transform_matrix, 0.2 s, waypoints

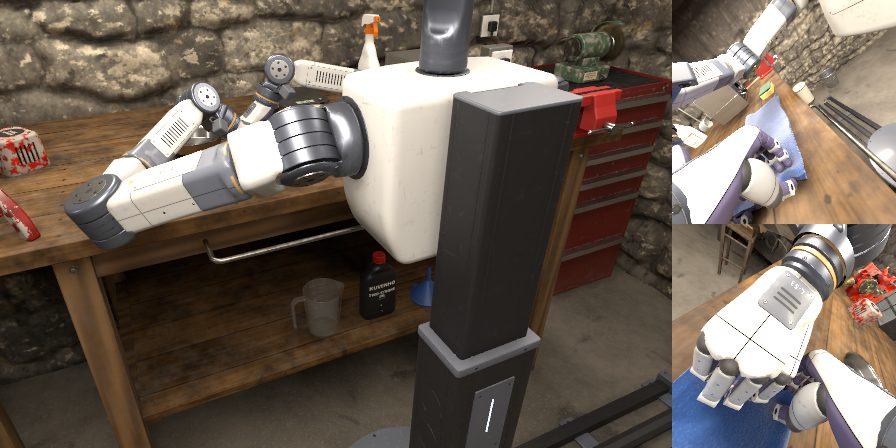R 522 178 1017, -1 -13 -99, 4 99 -13, 15, tips 15 30 125, 21 61 126, 4 59 126, -13 58 122, -28 61 110. L 428 173 1018, -1 -17 -99, 3 99 -17, 15, tips 15 -30 124, 21 -60 126, 4 -61 126, -12 -60 122, -28 -61 110. Base. Camera -576 454 1477, 79 -35 -50, -41 -91 -2
right matrix: -0.999 0.037 -0.010 0.522 0.038 0.990 -0.132 0.178 0.005 -0.133 -0.991 1.017; gripper: 0.015; thumb: 0.015 0.030 0.125; index: 0.021 0.061 0.126; middle: 0.004 0.059 0.126; ring: -0.013 0.058 0.122; little: -0.028 0.061 0.110
left matrix: -1.000 0.028 -0.011 0.428 0.029 0.985 -0.168 0.173 0.006 -0.169 -0.986 1.018; gripper: 0.015; thumb: 0.015 -0.030 0.124; index: 0.021 -0.060 0.126; middle: 0.004 -0.061 0.126; ring: -0.012 -0.060 0.122; little: -0.028 -0.061 0.110
base: 0.000 0.000 0.000

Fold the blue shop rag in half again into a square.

right matrix: -0.999 0.037 -0.010 0.523 0.038 0.990 -0.137 0.177 0.005 -0.138 -0.990 1.013; gripper: 0.004; thumb: 0.015 0.036 0.125; index: 0.021 0.055 0.126; middle: 0.004 0.053 0.126; ring: -0.013 0.052 0.122; little: -0.028 0.055 0.110
left matrix: -1.000 0.028 -0.013 0.429 0.030 0.985 -0.169 0.173 0.008 -0.170 -0.985 1.015; gripper: 0.005; thumb: 0.015 -0.034 0.124; index: 0.021 -0.052 0.125; middle: 0.004 -0.055 0.126; ring: -0.012 -0.055 0.122; little: -0.028 -0.055 0.110
